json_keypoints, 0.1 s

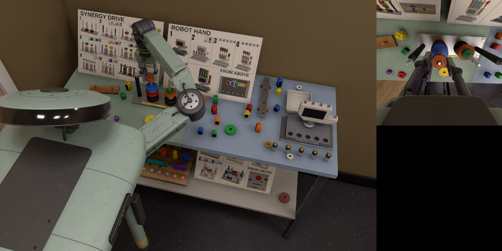R 722 6 152, 0 0 -100, 5 -100 0, 32. Base. Camera -271 -419 1175, 60 15 -79, 25 -97 0
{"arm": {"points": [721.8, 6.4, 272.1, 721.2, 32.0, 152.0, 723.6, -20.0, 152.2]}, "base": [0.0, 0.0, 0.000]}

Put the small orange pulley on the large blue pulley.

{"arm": {"points": [721.8, 6.3, 247.8, 721.9, 16.2, 127.8, 722.8, -4.1, 127.9]}, "base": [-0.1, 0.1, 0.000]}
